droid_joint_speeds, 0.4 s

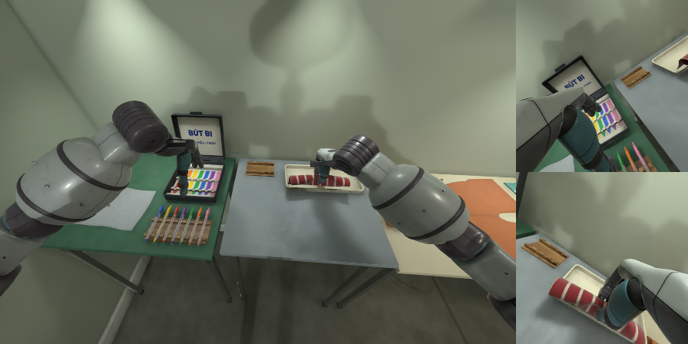R joints 60 44 -43 115 29 -80 47, 720 -192 104, 5 0 -100, 100 1 5, 6, tips 21 44 153, 29 69 155, 6 71 154. L joints 56 51 -29 126 46 -97 45, 617 256 183, -14 0 -99, -99 0 14, 119, tips 22 14 152, 30 -129 154, 6 -130 155. Torso joints 478. Base. Camera 198 6 642, 70 5 -71, 7 -100 0

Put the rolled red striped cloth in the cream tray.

[0.08, 0.02, 0.01, -0.24, 0.11, 0.15, -0.16, 1.00, 0.000, 0.000, 0.000, 0.000, 0.000, 0.000, 0.000, 0.000, 0.000, 0.00, 0.00, 0.00, 0.00, 0.00, 0.00, 0.00, 0.00, 0.000, 0.000, 0.000, 0.000, 0.000, 0.000, 0.000, 0.000, 0.000, -0.001, 0.000, 0.000, 0.000]
